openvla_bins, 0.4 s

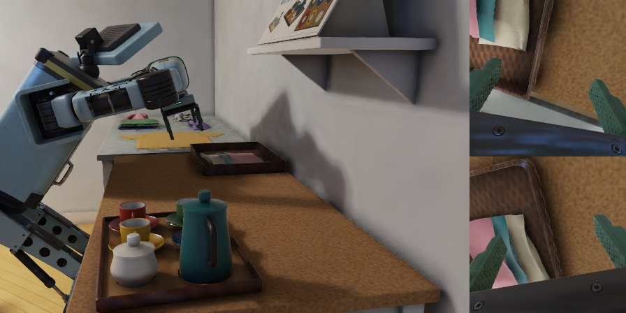R -167 -86 1592, 25 94 24, -95 29 -13, 96. L -212 -132 1824, 25 94 24, -95 29 -13, 96. Base. Camera 378, 0 -98 -20

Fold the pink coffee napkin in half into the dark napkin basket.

89 121 104 126 125 140 255 86 118 116 126 125 140 255 128 128 128
